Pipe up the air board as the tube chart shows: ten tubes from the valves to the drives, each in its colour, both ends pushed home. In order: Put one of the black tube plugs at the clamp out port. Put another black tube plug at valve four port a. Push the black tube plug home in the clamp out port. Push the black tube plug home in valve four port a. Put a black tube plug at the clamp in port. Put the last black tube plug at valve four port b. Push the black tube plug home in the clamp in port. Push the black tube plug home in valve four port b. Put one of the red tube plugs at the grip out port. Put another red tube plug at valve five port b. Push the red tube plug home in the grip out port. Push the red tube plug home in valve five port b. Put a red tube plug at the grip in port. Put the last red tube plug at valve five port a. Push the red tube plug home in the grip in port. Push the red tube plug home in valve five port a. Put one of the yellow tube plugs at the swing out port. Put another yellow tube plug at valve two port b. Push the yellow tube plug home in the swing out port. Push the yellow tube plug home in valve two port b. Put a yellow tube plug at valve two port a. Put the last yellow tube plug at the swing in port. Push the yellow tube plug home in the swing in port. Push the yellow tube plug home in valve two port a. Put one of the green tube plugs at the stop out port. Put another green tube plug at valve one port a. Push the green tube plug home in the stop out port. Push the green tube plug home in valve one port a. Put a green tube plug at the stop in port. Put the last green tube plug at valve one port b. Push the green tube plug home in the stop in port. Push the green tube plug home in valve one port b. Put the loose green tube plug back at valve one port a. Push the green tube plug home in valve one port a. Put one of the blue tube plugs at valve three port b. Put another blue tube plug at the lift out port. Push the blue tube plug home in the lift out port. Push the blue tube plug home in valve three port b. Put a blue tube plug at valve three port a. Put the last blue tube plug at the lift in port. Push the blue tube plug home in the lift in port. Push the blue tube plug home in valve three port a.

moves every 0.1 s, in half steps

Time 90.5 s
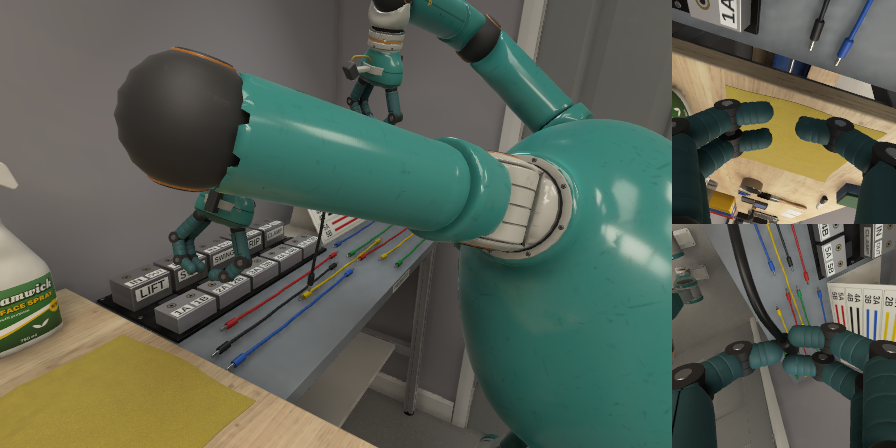C518 R519510439494596528433475570001t500490629i512511631m488506629e574465474 L453561376471592473593520467016t500517629i512484630m488484631e477500318

R510510496498490501500
R510512496500490500500
R511514498501490497500
R513520506501492497500
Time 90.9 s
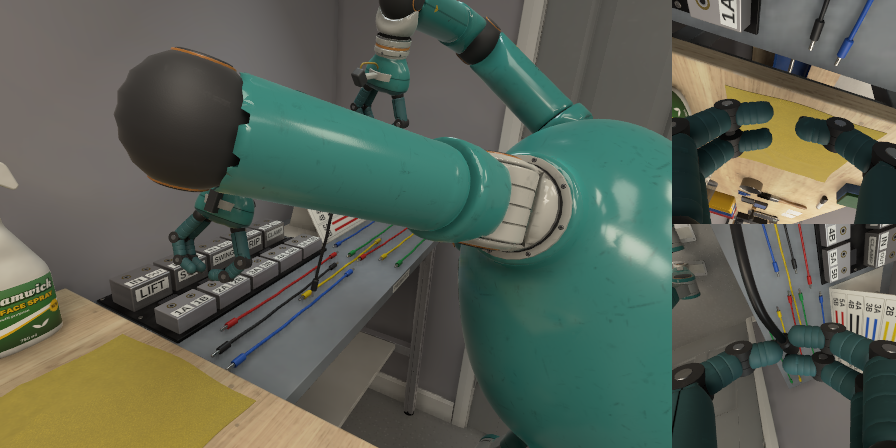C518 R521513439493596528428476565001t500490629i512511631m488506629e575465476 L453561376471592473593520467016t500517629i512484630m488484631e477500318

R517526516502494499500
R520536528502496499500
R522542536
R523546540502500496500
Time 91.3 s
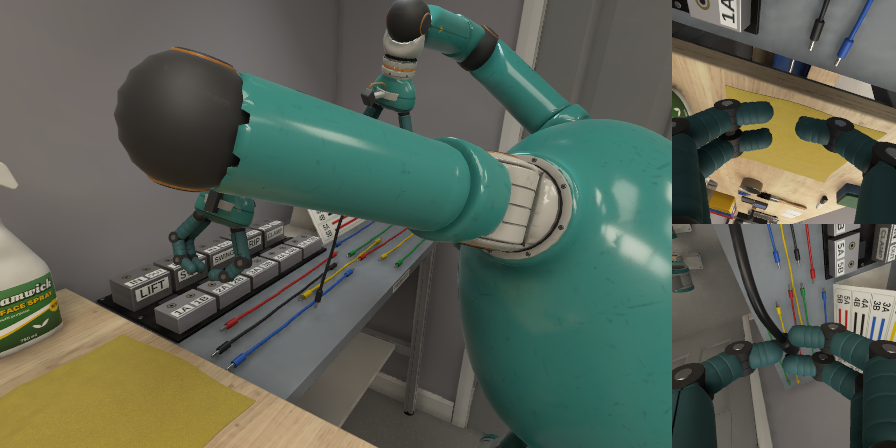C518 R526521445493595529427475563001t500490629i512511631m488506630e577468483 L453561376471592473593520467016t500517629i512484630m488484631e477500318

R522546543
R522546543502502496500e519514535
R525546544
R525546544503502498500
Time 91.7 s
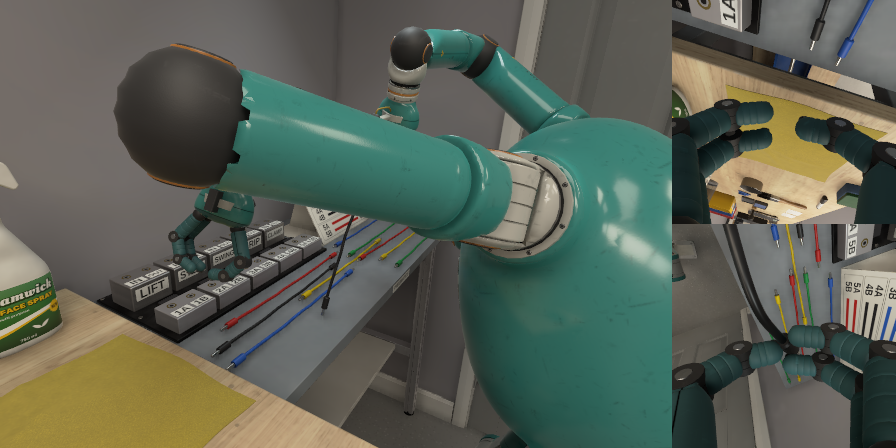C518 R530529453495595531427475563001t500490629i512511631m488506630e581472491 L453561376471592473592520468016t500517629i512484630m488484631e477499318

R525550544
R524546542503502498500
R525546544
R525546544502502496500
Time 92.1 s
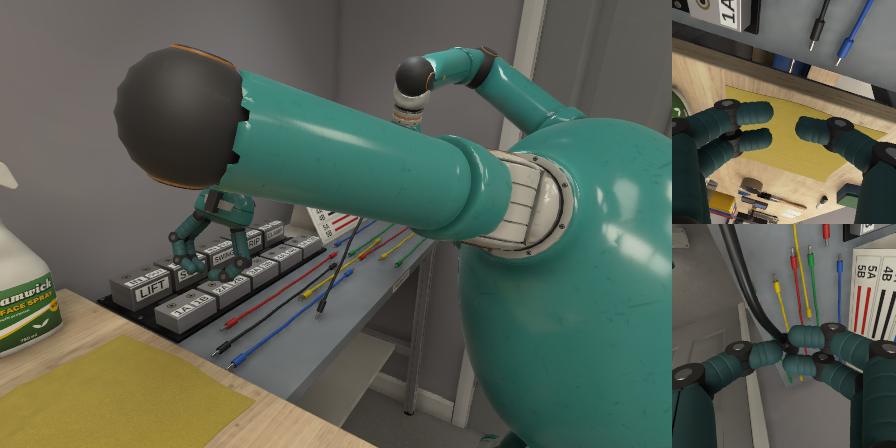C518 R536541464497594533427475564001t500490629i512511631m488506630e586477499 L453561376471592473593520467016t500517629i512484630m488484631e477499318

R522548543502502496500
R521550541503502498500 L505502504
R522550538503504498500e517518520 L512504509498498501500
R520552537504504495500 L525508517e489500521
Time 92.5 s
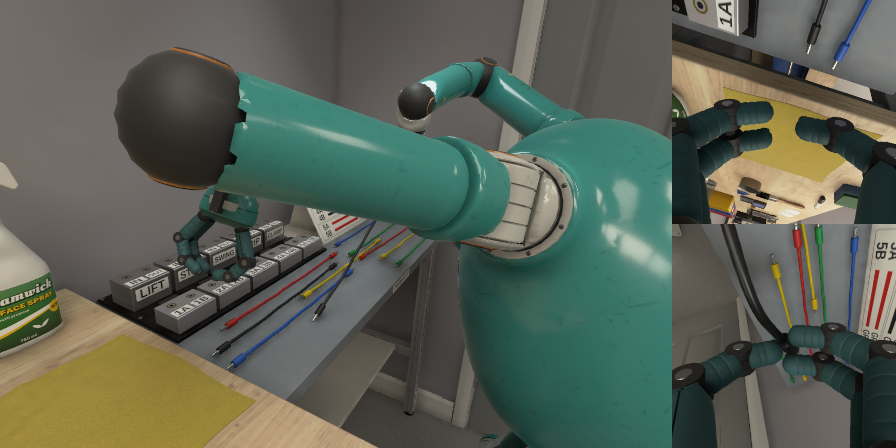C518 R540551472499594535428475565001t500490629i512511631m488506630e590482505 L454562377471592473593520468016t500517629i512484630m488484631e476500319

R519554535504504495500 L535512523498496501500e486498530
R518556533504504495500 L545516531498494501500e481496542
R518558533504504495500 L555522536497492502500e474504554
R518556533505504497500 L558520540497492502500e474508564
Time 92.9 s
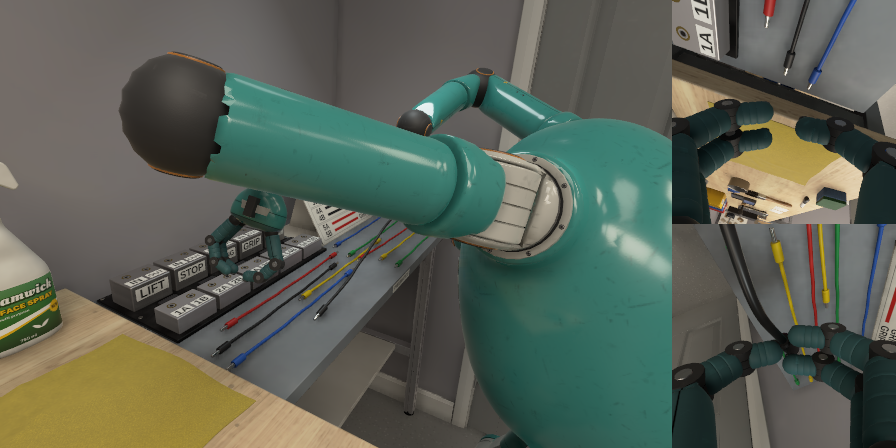C518 R545565480505592539429476567001t500490629i512511631m488506630e591488508 L465566384471591469594521472016t500517629i512484630m488484631e472500328

R517556532505504497500 L558520540497492502500e475506565
R517556532506504494500 L558520540497492502500
R517556532506504494500 L559520539498492501500
R517558532506506494500 L559522539498492501500
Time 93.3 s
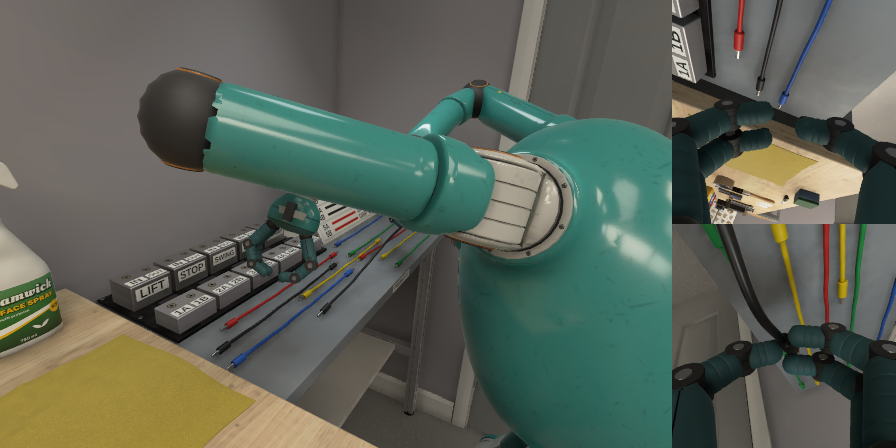C518 R549577488510590542431476568001t500490629i512511631m488506630e591495511 L478570393471589466595522477016t500517629i512484630m488484631e467502343

R517556532507506496500 L559520541498492501500
R516548530507506496500 L559520541497492502500
R515538528506506494500 L558522540497492502500e502502591
R511526521506504494500 L558522540498492501500e510488588
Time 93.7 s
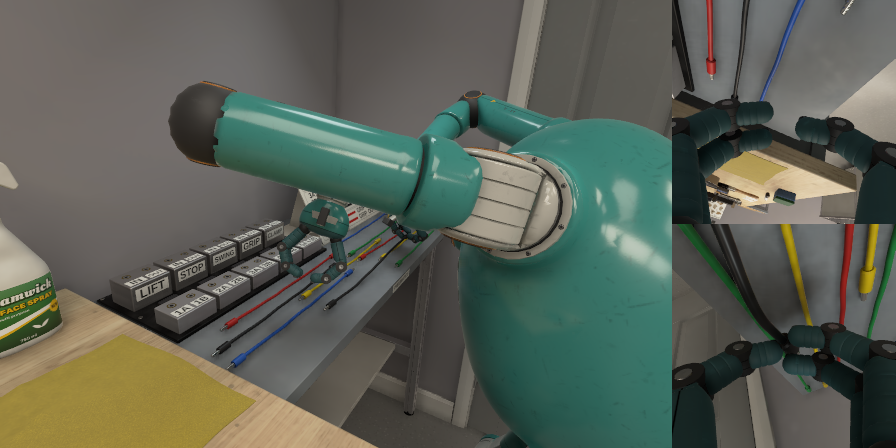C518 R552587494516587546433476570001t500490629i512511631m488506630e590502513 L491575402471588462596523482016t500517629i512484630m488484631e466504362

R507518515504502495500 L558520540498492501500e513496586
R504508507503500498500 L559518539497492502500e515510585
L557520538498492501500e519516580
L552518534498494501500
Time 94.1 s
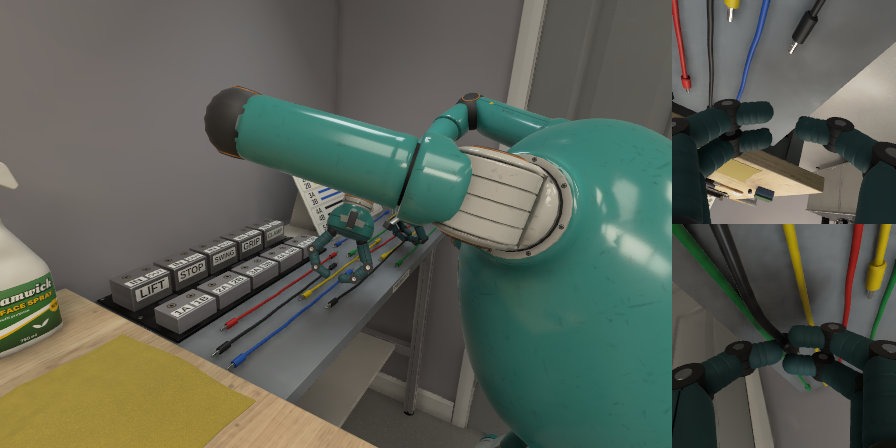C518 R553588495517586548433475570001t500490629i512511631m488506630e590503513 L503579410473587459596524487016t500517629i512484630m488484631e469505381

L544516529498496501500
L530510521500496500500
L520508513
L509504506500498500500
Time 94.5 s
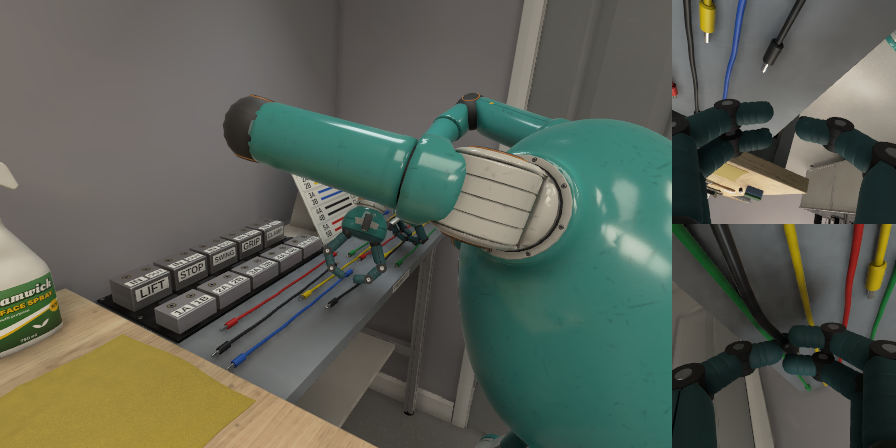C518 R553588495517586548433475570001t500490629i512511631m488506630e589503513 L509581414473586458596525489016t500517629i512484630m488484631e472508390

hold
hold
L497504502500502500500
L492510505
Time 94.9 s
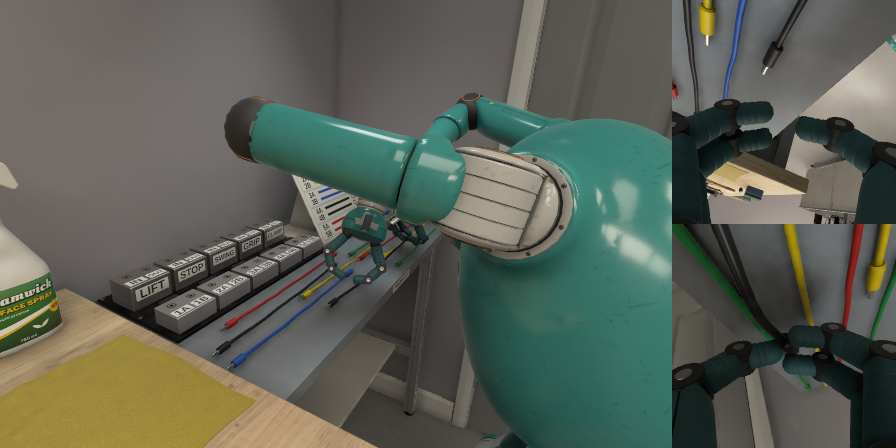C518 R553588495517586548433475570001t500490629i512511631m488506630e589503513 L508582415473586458596525489016t500517629i512484630m488484631e473508391

L484518508500504500500
L479522511500504500500
L477524512500504500500
L480524513500506500500
